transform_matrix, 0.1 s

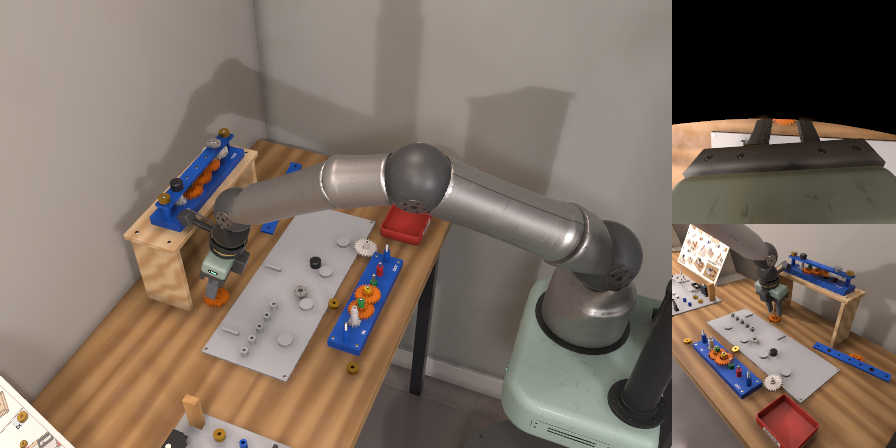R 712 166 34, 31 4 -95, 13 -99 0, 34. Camera 122 903 1025, 30 -67 -67, -92 -39 -2
matrix: 0.943 0.133 0.306 0.712 0.126 -0.991 0.042 0.166 0.309 -0.001 -0.951 0.034; gripper: 0.034

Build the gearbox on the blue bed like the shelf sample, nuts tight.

matrix: 0.943 0.132 0.306 0.713 0.126 -0.991 0.041 0.167 0.309 -0.001 -0.951 0.028
